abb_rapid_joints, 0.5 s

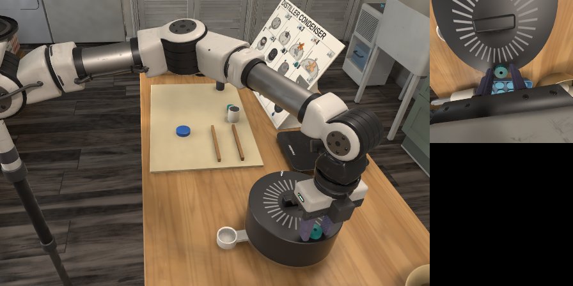R joints -12 99 96 70 79 88 20, 818 -247 113, 0 0 -100, 98 21 0, 35. Torso joints 687. Base. Camera 560 -615 632, 12 77 -63, 99 -12 5
MoveAbsJ [-11.6,99.4,95.8,69.7,79.1,88.0,20.3], vmax, fine, tool0;
g_MoveTo 35.2;
Set_torso [687.3];
Set_base [0.0,0.0,0.0];

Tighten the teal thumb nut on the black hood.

MoveAbsJ [-11.0,101.5,99.1,69.2,75.8,86.3,-42.5], vmax, fine, tool0;
